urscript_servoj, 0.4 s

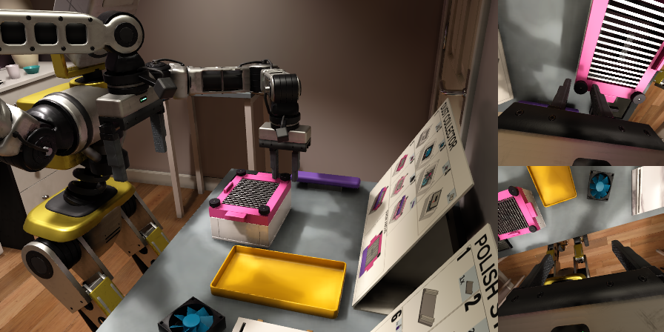R joints -12 135 45 126 -40 82 -124, 282 -192 1064, 0 0 -100, 0 -100 0, 110. L joints 84 36 -78 102 -92 99 -25, 437 130 899, -1 -1 -100, -100 0 1, 37. Torso joints 331. Base. Camera 710 -734 1351, -35 83 -43, 93 36 -6
servoj([-0.2146, 2.3533, 0.7855, 2.2053, -0.7024, 1.4337, -2.1632]) # right
rq_move(0) # right
servoj([1.4675, 0.6287, -1.3628, 1.7763, -1.6067, 1.7266, -0.4295]) # left
rq_move(169) # left
set_torso([0.331])
set_base([0.000, 0.000, 0.0000])

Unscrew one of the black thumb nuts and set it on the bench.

servoj([1.4670, 0.6291, -1.3625, 1.7766, -1.6065, 1.7265, -0.4284]) # left
rq_move(173) # left
set_base([0.000, 0.000, 0.0001])
